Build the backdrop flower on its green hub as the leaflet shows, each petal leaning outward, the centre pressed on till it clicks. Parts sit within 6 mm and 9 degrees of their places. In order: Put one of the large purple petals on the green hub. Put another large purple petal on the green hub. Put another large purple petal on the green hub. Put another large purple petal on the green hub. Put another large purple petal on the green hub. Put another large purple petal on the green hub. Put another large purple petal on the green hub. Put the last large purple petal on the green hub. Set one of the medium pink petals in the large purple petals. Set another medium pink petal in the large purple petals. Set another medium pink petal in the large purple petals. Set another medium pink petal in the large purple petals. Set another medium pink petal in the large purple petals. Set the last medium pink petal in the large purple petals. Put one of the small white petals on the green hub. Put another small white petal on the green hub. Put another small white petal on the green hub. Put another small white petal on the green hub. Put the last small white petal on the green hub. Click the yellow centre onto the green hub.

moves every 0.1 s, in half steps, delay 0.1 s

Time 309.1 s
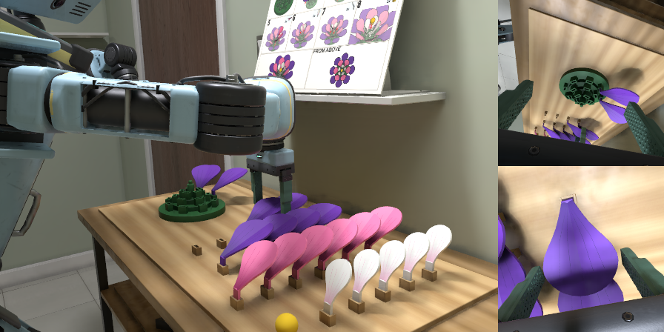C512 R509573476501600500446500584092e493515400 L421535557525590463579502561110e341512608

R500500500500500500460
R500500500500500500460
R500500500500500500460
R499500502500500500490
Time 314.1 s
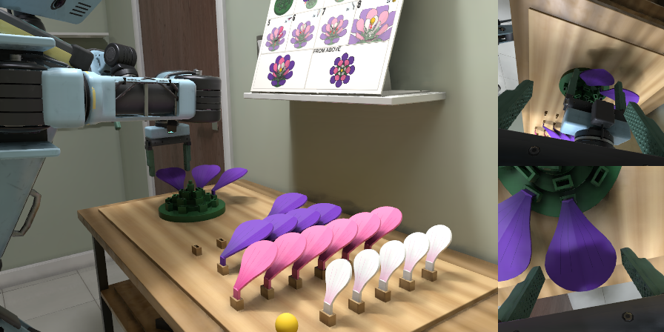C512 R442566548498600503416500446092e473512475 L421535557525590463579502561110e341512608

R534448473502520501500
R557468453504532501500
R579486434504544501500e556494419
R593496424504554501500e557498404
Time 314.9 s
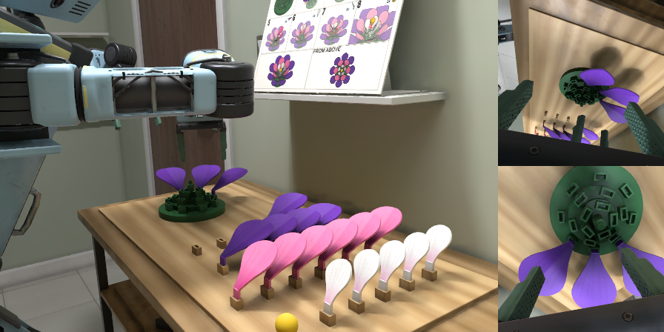C512 R471555524501600508400501502092e491508445 L421535557525590463579502561110e341512608

R601498418504558499500e517500405
R602500414504558499500e510500407
R602500414503558497500e504502413
R601500416503558497500e498498418
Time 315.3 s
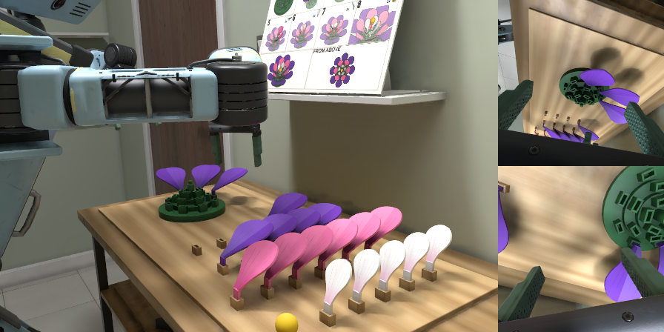C512 R494555506505599511411500545092e496508423 L421535557525590463579502561110e341512608

R596502421503554497500
R584500430503548497500
R565510445501538496500
R542526465499524497500
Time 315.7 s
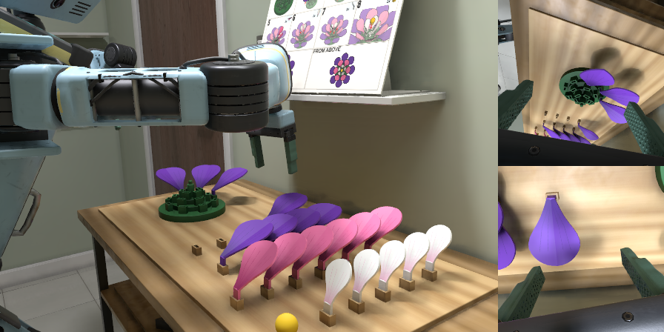C512 R515555488512599510437500577092e495508407 L421535557525590463579502561110e341512608

R522548482500512500500
R506566494
R501568498e497522495
R499554502
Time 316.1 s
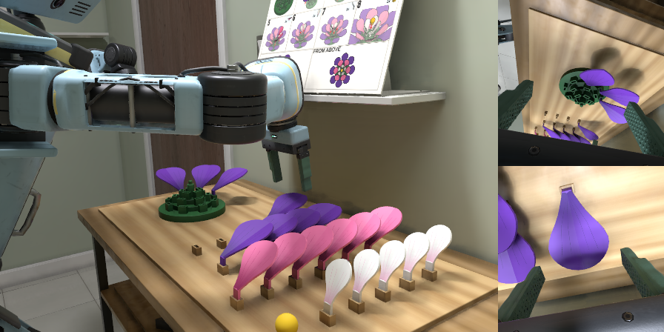C512 R521565483513599509446500584092e494513404 L421535557525590463579502561110e341512608

R499534502
hold
hold
hold
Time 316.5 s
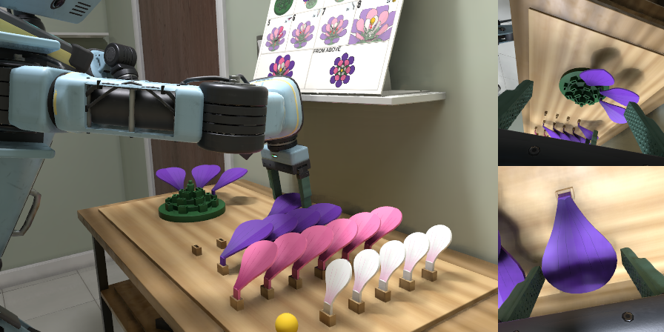C512 R521573483514599509446500584092e494516404 L421535557525590463579502561110e341512608

hold
R500500500498500499460
R500500500498500499460
R500500500500500500460
R500500500502500501490
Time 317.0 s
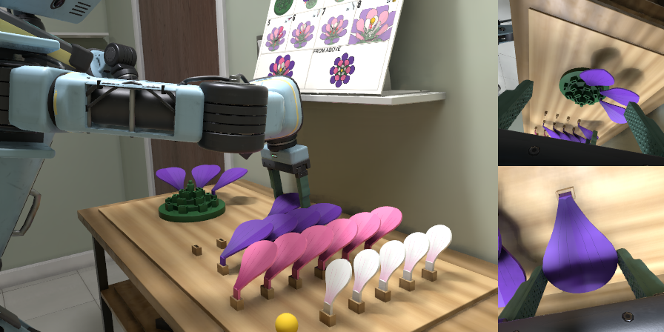C512 R521573483514599508446501584083e494515404 L421535557525590463579502561110e341512608

R500498500500500500490
R500478500500500500490
R497454501
R487432507502490501500
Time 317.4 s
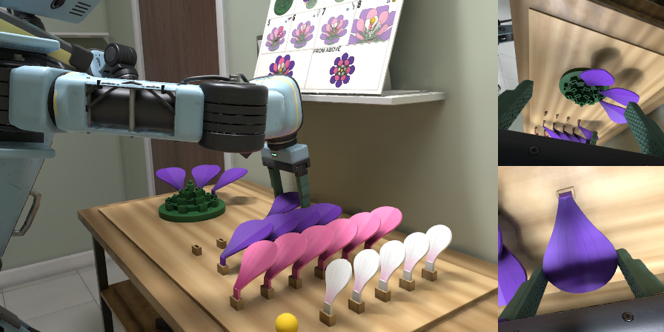C512 R521571483514599508446501584082e494515404 L421535557525590463579502561110e341512608

R472420516502478501500
R445432529500460500500
R418454542500442500500e504478520
R398478552500426500500e505486531
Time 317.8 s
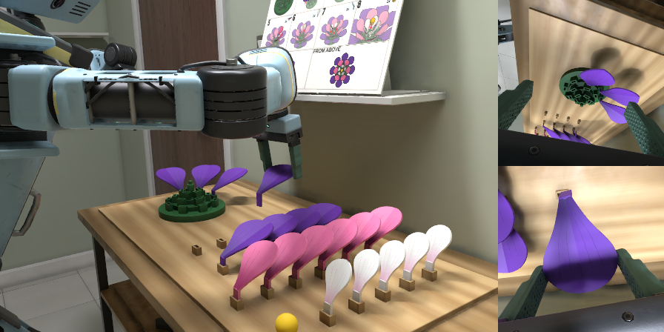C512 R514555487512599512432500573082e494509405 L421535557525590463579502561110e341512608

R384494558500416500500e505498544
R379500559499412502500e505504552
R379500559501412503500e503504564
R377500558501412503500e501506571
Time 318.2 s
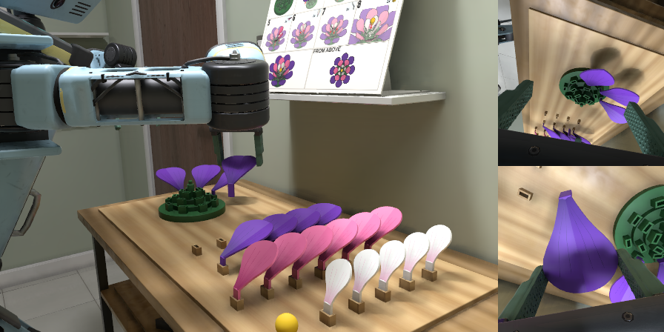C512 R490552499503599516402500521082e495508414 L421535557525590463579502561110e341512608

R380500557501412503500e496506580
R378500557501412503500e491504591
R380502555501412503500
R380500555502412501500
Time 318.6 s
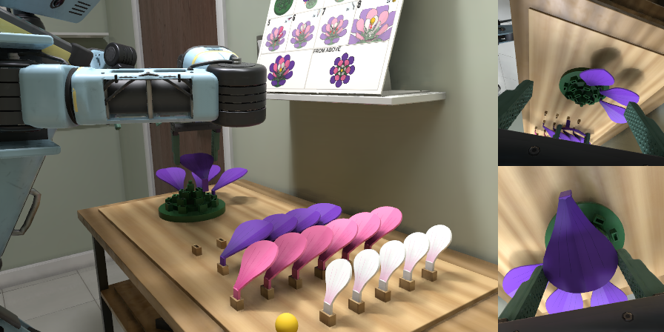C512 R462552512490598515411498455082e494509432 L421535557525590463579502561110e341512608

R381498553502414501500
R395500547499424502500
R415502539499436502500
R442510526502456501500e471502554
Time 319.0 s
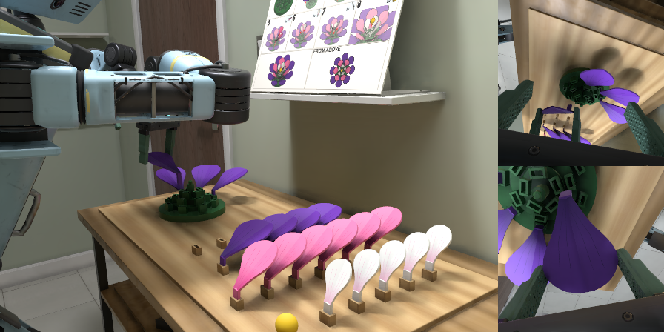C512 R437552523482598506457497410082e487510455 L421535557525590463579502561110e341512608

R466520515502474501500e482506530
R486532506e492514512
R495538503
R500532500500500500500
